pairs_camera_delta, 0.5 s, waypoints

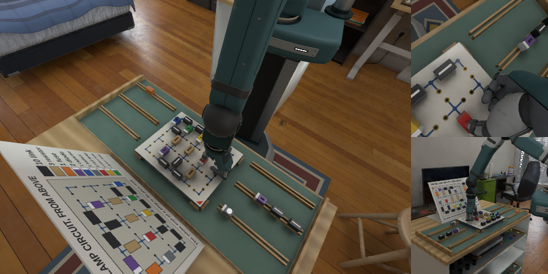R 1 67 593, -54 15 83, 63 73 27, 18, tips 15 43 123, 23 75 99, 5 76 103. Base. Camera 599, 5 -56 -83

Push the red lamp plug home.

position x=-5 y=+2 z=-6 rotation rx=+0.1 ry=+0.0 rz=+0.0 grip=-4 thumb thumb_x=+2 thumb_y=+3 thumb_z=+0 index index_x=+0 index_y=+0 index_z=+0 middle middle_x=+0 middle_y=+0 middle_z=+0 | base forward=+0 left=+0 turn_left=+0.0
